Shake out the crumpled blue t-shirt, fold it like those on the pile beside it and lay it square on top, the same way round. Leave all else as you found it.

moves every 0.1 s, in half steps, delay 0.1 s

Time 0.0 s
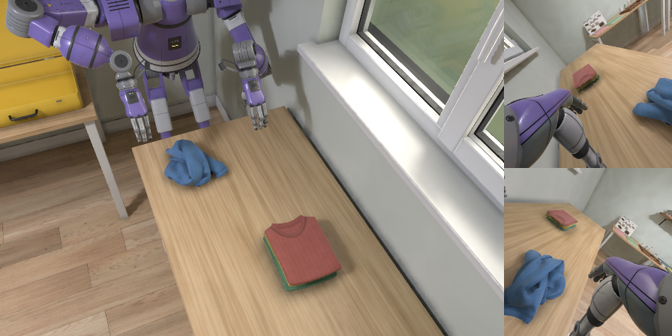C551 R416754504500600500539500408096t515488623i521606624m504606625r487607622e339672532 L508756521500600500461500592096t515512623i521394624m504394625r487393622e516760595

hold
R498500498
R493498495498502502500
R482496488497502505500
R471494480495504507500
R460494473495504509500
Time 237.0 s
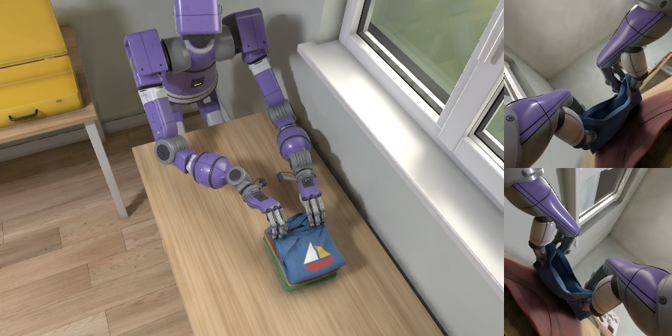C551 R530776414535558426546421460006t516537624i521558626m504557626r487550622e439777498 L557776424524558422505579561005t517463624i522442626m504444626r487450622e539780549

hold
hold
hold
R498500502500502500500 L499500504500502500500
R497500506 L499500506
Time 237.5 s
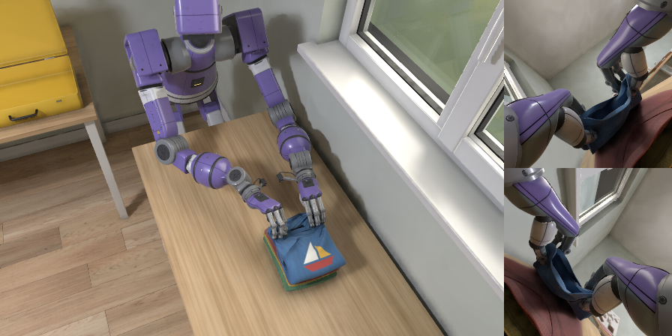C551 R530776414535558426546421460006t516537624i521558626m504557626r487550622e439777498 L557776424524558422505579561005t517463624i522442626m504444626r487450622e539780549

R497502510500502500500 L499502506500502500500
R497502508500502500500 L497502506
R497500508500502500500 L499502506500502500500
R497500508500502500500 L499502506
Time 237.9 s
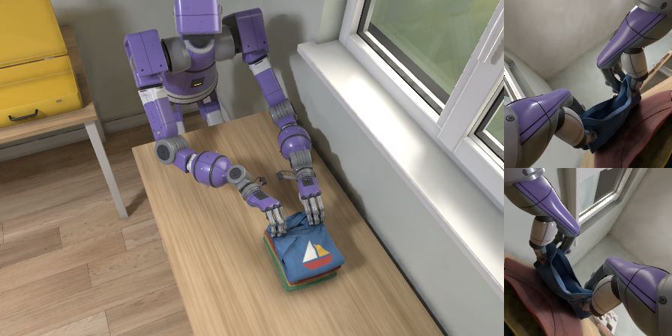C551 R529776416534558426545421459006t516537624i521558626m504557626r487550622e438779500 L556776426523558422506579561005t517463624i522442626m504445626r487450622e540780551

L499502504500502500500
hold
hold
hold
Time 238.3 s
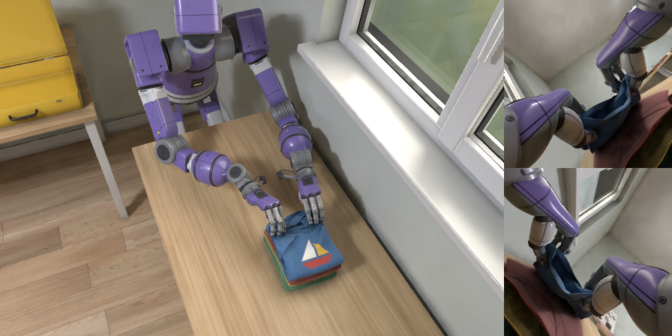C551 R529776417533558425545421459006t516537624i521558626m504557626r487550622e438779500 L556777427522558422507579561005t517463624i522442626m504445626r487450622e541780552

hold
R500500502t500508497i499492497m500497498r500502500 Lt499491497i499508497m500503498r500499500
Rt499498499i500502499m500505499r499512501 L500498502t498502499i499498499m500494499r500491501
R499500504t499486500i500513499m500513499r500523501 L501498504t498514500i499486499m500488499r499480501
R497498505t499482500i500516499m500513499r501518500 L499498504t498518500i500483499m500483499r500476500
R499498504t499483500i500516499m500513500r501509499 L499498504t499517500i500485499m500486500r501485499
R499498504t500492500i500507500r500507499 L497498505t500508500i500493500r501493499
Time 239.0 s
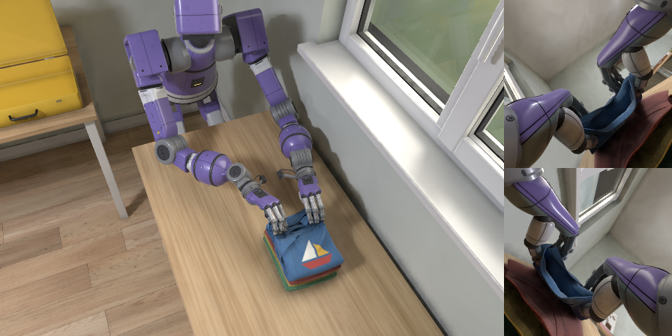C551 R529776418533558425545421459028t515525624i521569625m504568625r487569623e438780501 L556776427522558422507579561028t515475624i521431625m504433625r486431623e541780552

Rt500498500 Lt500502500i500498500
R498500502i500499500m500501500
Ri500499500 Li500501500
hold
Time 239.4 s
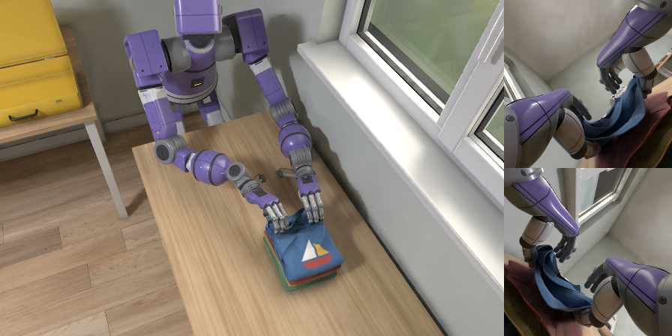C551 R529776418533558425545421459043t515518624i521576625m504575625r487576622e437780501 L556776428522558422507579561043t515482624i521424625m504425625r487424622e541781553

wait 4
L500500502
hold
L500500500 B495500500
B482499500
